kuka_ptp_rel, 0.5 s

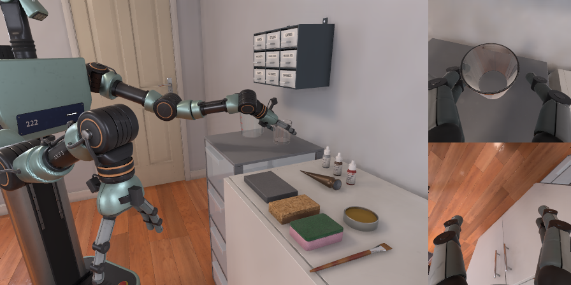R joints 57 0 59 0 -115 -90, 656 -237 912, 0 0 -100, 0 100 0, 126, tips 0 -75 146, 12 74 147, -12 74 147. L joints 61 16 37 -32 -61 142, 769 556 942, 44 67 -60, 84 -55 0, 98, tips 0 55 146, 12 -59 147, -12 -60 147. Torso joints 640. Camera 998 -527 1248, -44 84 -31, 89 45 -5

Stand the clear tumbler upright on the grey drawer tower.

L: GRIP(87.0)
L: SET_thumb({thumb_x 0.0, thumb_y -3.0, thumb_z 0.3})
L: SET_index({index_x 0.0, index_y 0.1, index_z 0.9})
L: SET_middle({middle_x 0.0, middle_y 3.8, middle_z 0.2})
